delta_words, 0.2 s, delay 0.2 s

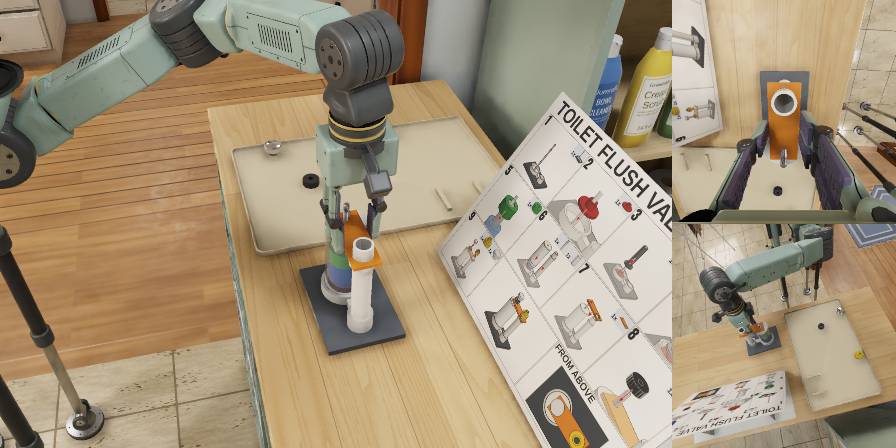R 27 547 609, 1 100 1, -96 1 -29, 37. Base. Camera 1565, 0 66 75, 100 -1 0

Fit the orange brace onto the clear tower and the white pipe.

R right 0 open 15 B500500500
